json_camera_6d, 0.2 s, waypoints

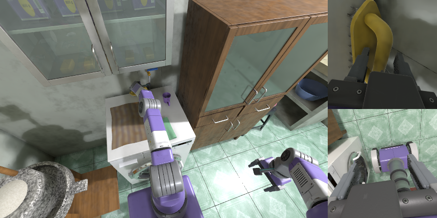R 438 310 620, 0 61 79, 29 76 -59, 94. L -208 -174 1138, -9 -12 99, -9 -99 -13, 50. Camera 862, 0 -61 -79
{"right": {"position": [0.438, 0.310, 0.620], "rotation": [0.958, -0.227, 0.176, 0.287, 0.756, -0.588], "gripper": 0.094}, "left": {"position": [-0.208, -0.174, 1.138], "rotation": [-0.992, 0.101, -0.074, -0.091, -0.988, -0.128], "gripper": 0.050}}

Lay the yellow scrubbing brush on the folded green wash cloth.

{"right": {"position": [0.438, 0.310, 0.620], "rotation": [0.958, -0.227, 0.176, 0.287, 0.756, -0.588], "gripper": 0.094}, "left": {"position": [-0.208, -0.174, 1.138], "rotation": [-0.992, 0.102, -0.075, -0.092, -0.987, -0.129], "gripper": 0.010}}
